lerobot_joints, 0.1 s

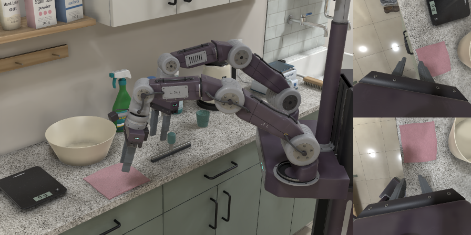R joints -22 40 60 4 70 -31, 527 19 1029, 13 13 -98, 78 -62 3, 40. L joints 4 48 46 0 71 11, 614 225 1028, 25 2 -97, 25 -97 5, 40. Torso joints 632. Camera 378 1566 1841, 5 -90 -43, -100 -6 0
{"right_j1.pos": -21.9, "right_j2.pos": 40.1, "right_j3.pos": 59.6, "right_j4.pos": 4.1, "right_j5.pos": 70.4, "right_j6.pos": -30.7, "right_grip.pos": 36, "left_j1.pos": 3.8, "left_j2.pos": 47.7, "left_j3.pos": 46.4, "left_j4.pos": 0.0, "left_j5.pos": 71.2, "left_j6.pos": 11.2, "left_grip.pos": 36, "t1.pos": 632.2}

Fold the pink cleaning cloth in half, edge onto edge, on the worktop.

{"right_j1.pos": -23.9, "right_j2.pos": 46.2, "right_j3.pos": 56.0, "right_j4.pos": 5.7, "right_j5.pos": 66.2, "right_j6.pos": -39.0, "right_grip.pos": 33, "left_j1.pos": 2.5, "left_j2.pos": 51.3, "left_j3.pos": 47.1, "left_j4.pos": -1.4, "left_j5.pos": 63.8, "left_j6.pos": 15.4, "left_grip.pos": 33, "t1.pos": 632.2}
